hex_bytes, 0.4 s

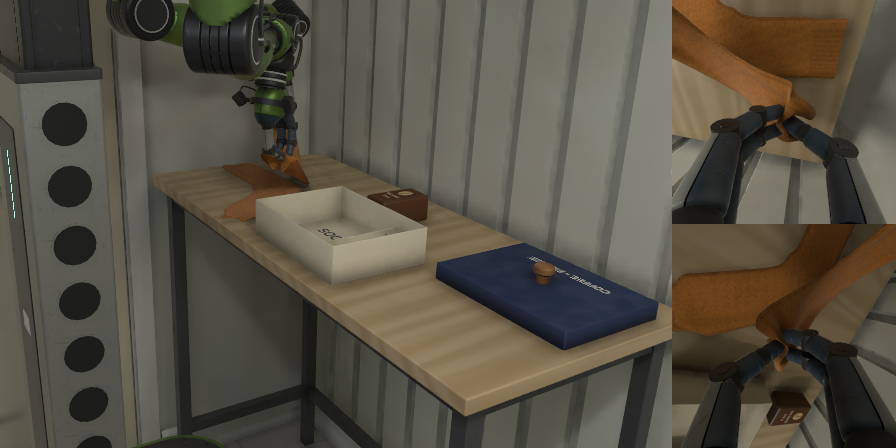R -94 387 1486, 16 92 37, 36 -40 84, 0, tips 0 -8 143, 12 8 145, -12 7 145. L -116 384 1748, 9 99 -14, -52 16 84, 0, tips 0 7 143, 12 -8 145, -12 -8 145. Base. Camera 497, 1 34 94, 100 -3 0

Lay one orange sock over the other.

8A170481789B8137E4FF480080080080080080080080080092183586E7B27F27E2FFF800800800800800800800800800800800800
